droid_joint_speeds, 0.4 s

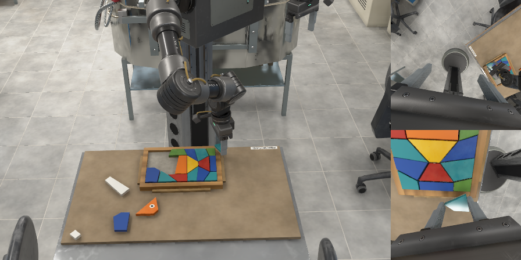R joints 70 35 -114 125 -69 -34 113, 320 -231 73, 1 0 -100, -91 42 0, 52. L joints 135 12 -110 126 -56 29 -154, 380 80 437, 0 0 -100, 0 -100 0, 110. Torso joints 936. Base. Camera 1272 -1156 1172, -60 51 -61, 66 75 -2

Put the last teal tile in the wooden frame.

[-0.25, 0.73, -0.08, 0.39, 0.20, -0.40, -0.16, 0.61, 0.00, 0.01, 0.00, 0.01, 0.00, 0.00, -0.01, 0.00, 0.000, 0.000, 0.000, 0.000]
